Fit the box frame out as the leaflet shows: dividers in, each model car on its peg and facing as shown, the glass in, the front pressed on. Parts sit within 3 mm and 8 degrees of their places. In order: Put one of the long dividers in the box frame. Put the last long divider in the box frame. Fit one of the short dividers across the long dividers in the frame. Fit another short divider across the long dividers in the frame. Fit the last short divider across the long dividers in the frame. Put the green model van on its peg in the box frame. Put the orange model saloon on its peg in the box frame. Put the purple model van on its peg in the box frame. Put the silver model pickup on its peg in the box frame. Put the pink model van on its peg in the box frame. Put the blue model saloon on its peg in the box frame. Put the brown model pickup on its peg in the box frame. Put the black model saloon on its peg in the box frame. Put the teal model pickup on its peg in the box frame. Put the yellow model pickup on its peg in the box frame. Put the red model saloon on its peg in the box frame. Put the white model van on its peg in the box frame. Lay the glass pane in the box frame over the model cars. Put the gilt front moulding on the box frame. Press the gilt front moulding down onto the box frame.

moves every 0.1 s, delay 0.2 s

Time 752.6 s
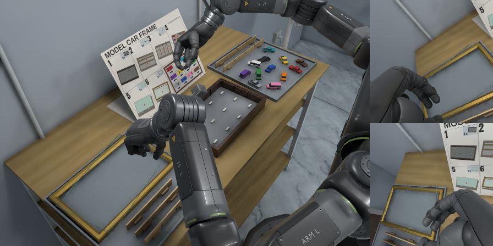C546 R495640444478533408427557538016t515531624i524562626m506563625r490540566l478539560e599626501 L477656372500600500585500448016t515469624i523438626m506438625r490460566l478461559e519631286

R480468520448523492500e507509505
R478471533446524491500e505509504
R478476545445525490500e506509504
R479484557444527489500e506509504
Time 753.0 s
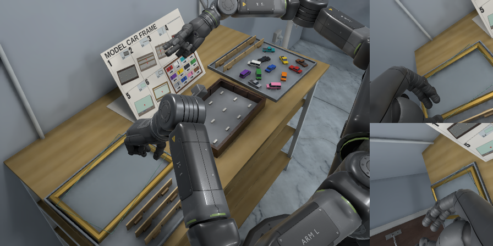C546 R487627449454479414440579513016t515531624i524562626m506563625r490540566l478539560e601629502 L477656372500600500585500448016t515469624i523438626m506438625r490460566l478461559e519631286

R481495567444528488500e507509504
R485507575444529487500e507508504
R491519582444530487500
R500527589444532488500
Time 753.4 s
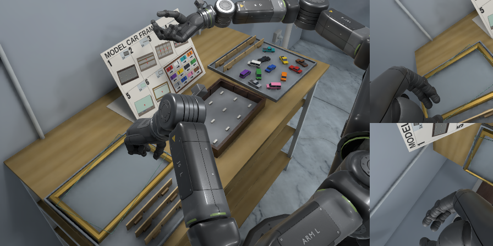C546 R477621475424441471449581469016t515531624i524562626m506563625r490540566l478539560e604632503 L477656372500600500585500448016t515469624i523438626m506438625r490460566l478461559e519631286

R511531597443534490500
R525532607442538493500e515506506
R541533613441541497500e518508507
R557533612440543501500e522507508
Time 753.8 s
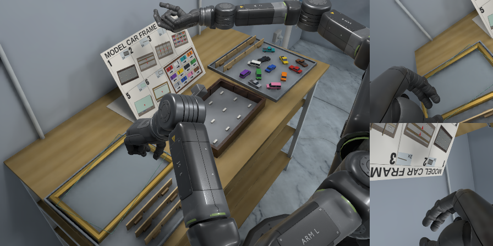C546 R479635521425469558435546440016t515531624i524562626m506563625r490540566l478539560e609635506 L477656372500600500585500448016t515469624i523438626m506438625r490460566l478461559e519631286

R570533604441544505500e523505509
R577534589443543508500e525505508
R577534570446541509500e523503506
R575532552450538510500e521502506
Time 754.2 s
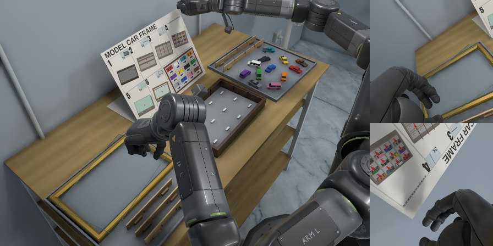C546 R507651564472533590405501470016t515531624i524562626m506563625r490540566l478539560e618638509 L477656372500600500585500448016t515469624i523438626m506438625r490460566l478461559e519631286

R569530535454535510500e520502505
R562526523459532510500e519502504
R554521513462528509500
R546516506467524508500
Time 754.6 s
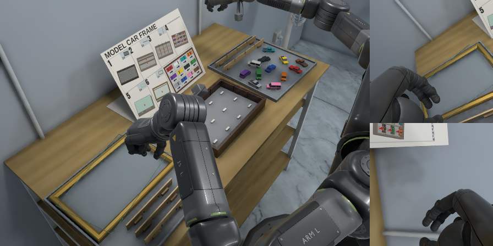C546 R536666579502582557404485525016t515531624i524562626m506563625r490540566l478539560e627638512 L477656372500600500585500448016t515469624i523438626m506438625r490460566l478461559e519631286

R539512501471521507500
R532509499475518506500
R526505497480514505500
R519503497484511504500
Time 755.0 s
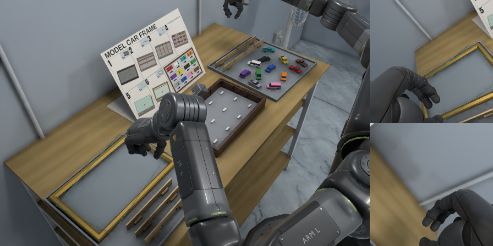C546 R550672579504598521417491555016t515531624i524562626m506563625r490540566l478539560e632639512 L477656372500600500585500448016t515469624i523438626m506438625r490460566l478461559e519631286

R513501497489507503500
R508500498494504502500
hold
L501499499
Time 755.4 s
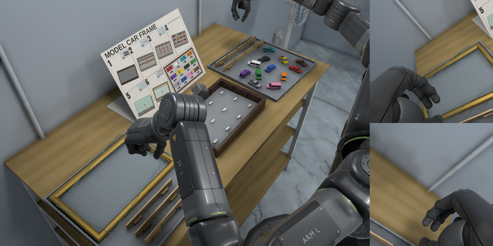C546 R558674578500600500426499567016t515531624i524562626m506563625r490540566l478539560e635639513 L477656372500600500585500448016t515469624i523438626m506438625r490460566l478461559e519631286

hold
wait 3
R500497498
hold
R500498498
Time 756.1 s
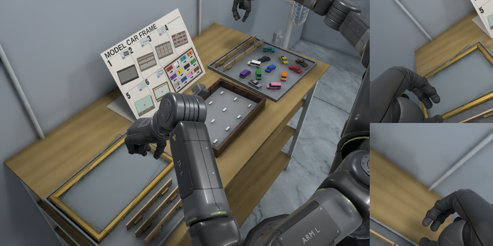C546 R558674577500600500426500567016t515531624i524562626m506563625r490540566l478539560e635639513 L477656372500600500585500448016t515469624i523438626m506438625r490460566l478461559e519631286

hold
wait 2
R501505499 L501507498500501500500
R501514499 L501517497
R501531499 L502533495500502500500
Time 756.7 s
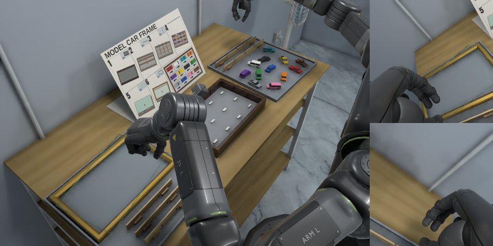C546 R557674577500600500426500567016t515531624i524562626m506563625r490540566l478539560e635639513 L477656372500600500585500448016t515469624i523438626m506438625r490460566l478461559e519631286

R501545499500500500500 L502546494500503500500
R501561499e501520498 L502555493500504500500
R500565499 L502558492501504500500
R500554500500500500500 L502556492501504500500
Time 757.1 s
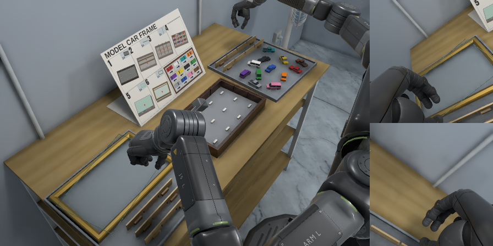C546 R557688577500600500426500567016t515531624i524562626m506563625r490540566l478539560e636646512 L478671371500600499584500445016t515469624i523438626m506438625r490460566l478461559e522636282

R501536499 L502553493500504500500
R501516500 L501541494500503500500
L501527496500502501500
L501512498501501501500
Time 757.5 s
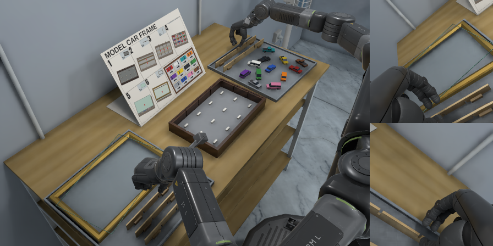C546 R557707577500600500426500567016t515531624i524562626m506563625r490540566l478539560e635651511 L478691368501600500581499441016t515469624i523438626m506438625r490460566l478461559e525639279

R501499499
R501499499
hold
hold
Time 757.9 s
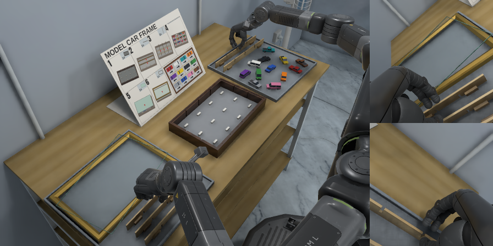C546 R557709577500600500426500567016t515531624i524562626m506563625r490540566l478539560e634652511 L478698367500600500580500439016t515469624i523438626m506438625r490460566l478461559e525640279

hold
hold
L500499498
L499499498
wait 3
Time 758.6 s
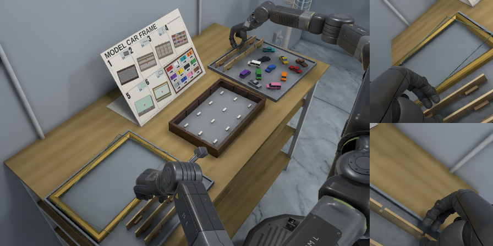C546 R557709577500600500426500567016t515531624i524562626m506563625r490540566l478539560e635652511 L478698367500600500580500440016t515469624i523438626m506438625r490460566l478461559e525640278

R500504500
R499510500
R499513500
R500510501
R501505500
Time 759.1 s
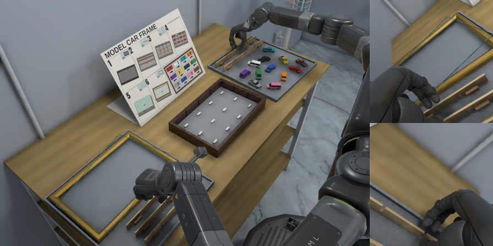C546 R557712577500600500426500567016t515531624i524562626m506563625r490540566l478539560e633654510 L478698367500600500580500440016t515469624i523438626m506438625r490460566l478461559e525640278

R501502499
hold
L501499499
hold
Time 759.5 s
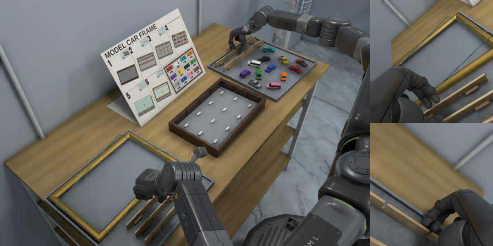C546 R557714577500600500426500567016t515531624i524562626m506563625r490540566l478539560e633654510 L478698367500600500580500440016t515469624i523438626m506438625r490460566l478461559e525640278

Rt500505500i500494500m500495500
hold
Ri500494499m500495500
Rt500504500i500493499m500495500
Rt500504500m500495500
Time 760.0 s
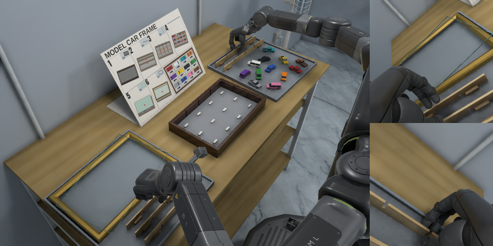C546 R557714577500600500426500567006t515536624i524556626m506558625r490540566l478539560e633654510 L478698367500600500580500440016t515469624i523438626m506438625r490460566l478461559e525640278

Rt500504500m500495500
Rt500501500i499499500m500500499
Rt500506498i498498499m500499499r500500499l500500499
Rt501510496i498495498m500497498r500500497l501500497
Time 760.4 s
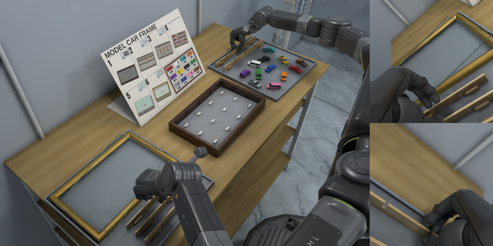C546 R557714577500600500426500567002t515537625i524553626m506554625r490540566l478539560e633654510 L478698367500600500580500440016t515469624i523438626m506438625r490460566l478461559e525640278

Rt501512496m500496498
Ri499494498r500500497l501501497
Rm499495498r500500497l501501497
Ri499493497
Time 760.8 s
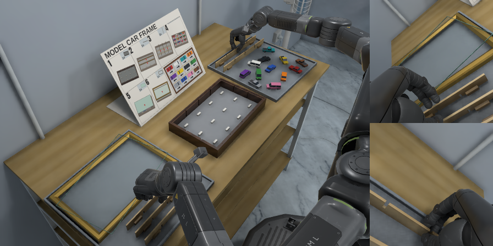C546 R557714577500600500426500567000t515539624i524553626m507553625r490540563l479539557e633654510 L478698367500600500580500440016t515469624i523438626m506438625r490460566l478461559e525640278

Rr500500497l500500498
hold
R500497499t500510497i498495499m500497499r500501497l500500498
R500492499t500508497i498496499m500498499l500501498
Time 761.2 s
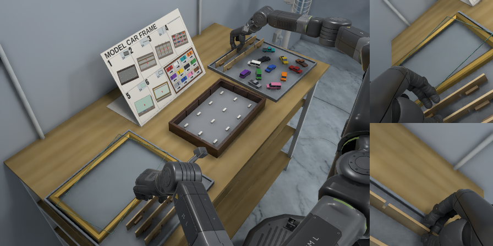C546 R557714577500600500426500567000t515538624i524552625m506553625r490540560l479540554e633654510 L478698367500600500580500440016t515469624i523438626m506438625r490460566l478461559e525640278

R500485500t500506498i499496499m500499499
R501476500t500505498i499497498r500502499
R500470498i499497499m500499500r500501500l500500501
R497469493t500504499i499498499r500500501
